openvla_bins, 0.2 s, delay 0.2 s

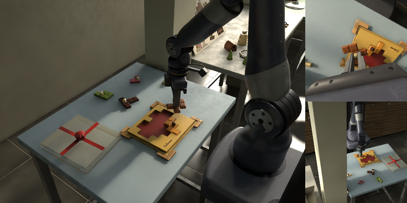R 86 1 970, 0 80 60, 7 60 -80, 13. Base. Camera 660, 0 -80 -60

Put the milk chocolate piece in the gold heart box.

121 135 119 127 107 111 22 128 128 128
